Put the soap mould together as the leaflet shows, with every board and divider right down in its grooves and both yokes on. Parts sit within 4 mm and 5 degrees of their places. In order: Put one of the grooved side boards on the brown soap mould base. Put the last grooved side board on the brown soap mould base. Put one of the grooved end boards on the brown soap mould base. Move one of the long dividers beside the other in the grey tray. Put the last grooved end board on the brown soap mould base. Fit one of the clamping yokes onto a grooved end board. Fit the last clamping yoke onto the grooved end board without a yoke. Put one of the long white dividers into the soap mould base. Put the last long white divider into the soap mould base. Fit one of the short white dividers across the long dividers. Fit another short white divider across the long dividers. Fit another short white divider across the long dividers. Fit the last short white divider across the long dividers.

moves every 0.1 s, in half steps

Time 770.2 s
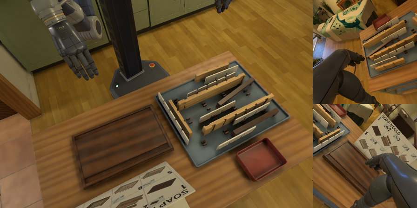C559 R435621363500600500559500419096t515488623i521606624m504606625r487607622l472604602e423634422 L542615427500600500441500581096t515512623i521394624m504394625r487393622l472396602e520631483

R499498503 L499498503
B504501505
B513504518
L505502502 B525507535
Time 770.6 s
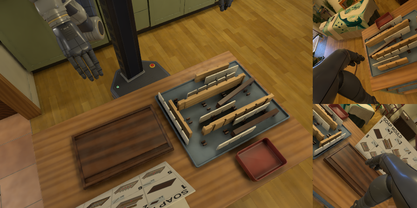C559 R442621361501600500562500422096t515488623i521606624m504606625r487607622l472604602e427634420 L547614429501600500438500578096t515512623i521394624m504394625r487393622l472396602e522631483

R513500499 B535511550
B542514560
B546516564
B545515564
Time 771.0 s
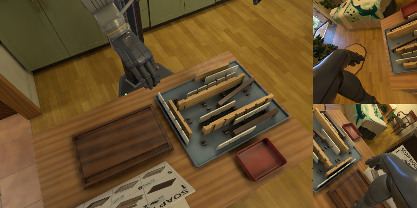C559 R489622351500600501576501435096t515488623i521606624m504606625r487607622l472604602e458634407 L579615437500600501424499566096t515512623i521394624m504394625r487393622l472396602e541631487

B540513558
B532511547
B522507532
B511503516
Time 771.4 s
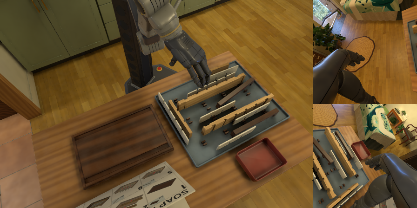C559 R519621351499600500583501445096t515488623i521606624m504606625r487607622l472604602e485634401 L598615448499600500417500556096t515512623i521394624m504394625r487393622l472396602e556631492

hold
hold
hold
hold
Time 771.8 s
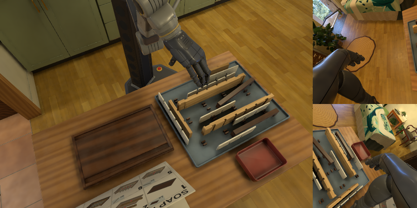C559 R518621351500600500583500445096t515488623i521606624m504606625r487607622l472604602e487634401 L596615448500600500417500555096t515512623i521394624m504394625r487393622l472396602e557631492

hold
hold
L499498503
hold
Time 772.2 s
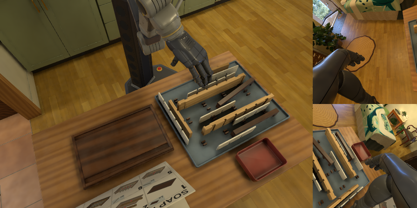C559 R519621351500600500583500445096t515488623i521606624m504606625r487607622l472604602e487634401 L598615448500600500417500555096t515512623i521394624m504394625r487393622l472396602e557631492

hold
hold
R501506502e502508499 L501508502e500508500
R501522502e502522499 L501522502e500522500
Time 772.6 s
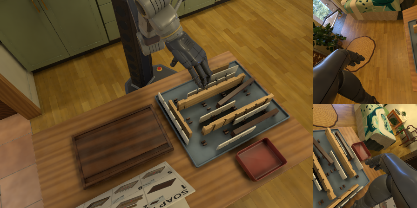C559 R519623351500600500583500445096t515488623i521606624m504606625r487607622l472604602e487635401 L597616447500600500417500555096t515512623i521394624m504394625r487393622l472396602e557632492

R499534503e500536500 L499536503e500536500
R499536503e501540497 L499538503e502538499
R499530503e501532497 L499528503e504532498
R499514503e502516499 L499514503e502516499
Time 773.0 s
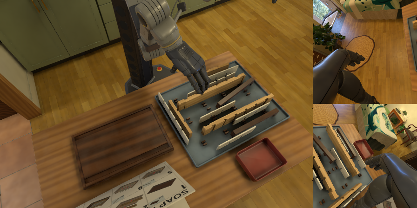C559 R519630351500600500583500445096t515488623i521606624m504606625r487607622l472604602e487643401 L597624447500600500417500555096t515512623i521394624m504394625r487393622l472396602e557640492

hold
hold
hold
hold
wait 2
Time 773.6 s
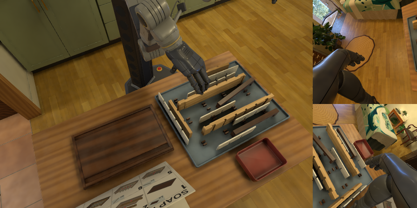C559 R519630351500600500583500445096t515488623i521606624m504606625r487607622l472604602e487643401 L597624447500600500417500555096t515512623i521394624m504394625r487393622l472396602e557640492

Ri501500500m501500500r500484501l500495502
Ri502500500r500456492l502471507
Ri502500500m502500500r502438465l506442491
Rr503453448l507442463
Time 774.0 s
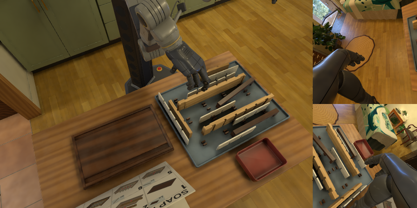C559 R519630351500600500583500445096t515488623i523605624m506606625r489549600l475557603e487643401 L597624447500600500417500555096t515512623i521394624m504394625r487393622l472396602e557640492

Rr502479458l505468455
Rl501493470
Rl500501487
R502498504t500502501i501496501m500498500r500501496
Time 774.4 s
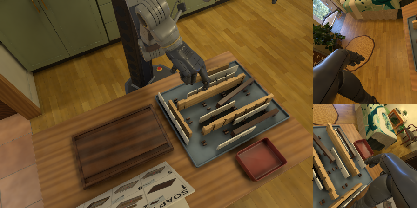C559 R519630351500600500583500445096t515488623i523605624m506606625r490539569l479539562e487643401 L597624447500600500417500555096t515512623i521394624m504394625r487393622l472396602e557640492

R514498513500504500500t500511501i500486501m500489500
R534500525500508500500t500511501i500486501m500488500l500500499
R556502539500514500500t500513501i500489500m500488500
R574502551500520500500t500512500i500489500m500488500
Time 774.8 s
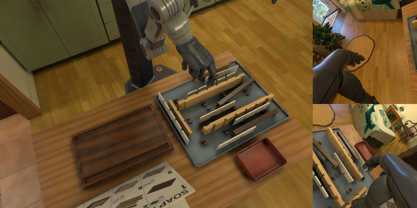C559 R528631357500600501578500438074t515501625i523589626m506592625r490540566l478539560e489644405 L597624447500600500417500555096t515512623i521394624m504394625r487393622l472396602e557640492

R581510557498524501500t500512500i500489500m500488500
R578522556498526501500t500511500i500489500m500488500
R564546549500526500500t500511500i500489500m500488500
R549570538499528498500t500510500i500488500m500488500
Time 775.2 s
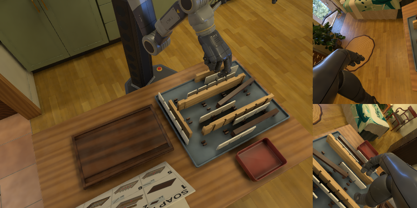C559 R544638368499600500565501424045t515516625i523575626m506577625r490540566l478539560e491647414 L598624448500600500417500555096t515512623i521394624m504394625r487393622l472396602e557640492

R532586525499528498500t500509500i500487500m500488500
R519590514500526500500t500510500i500494500m500489500
R510592509500524500500t500510500i500496500m500495500
R507590506499520498500t500504500m500497500
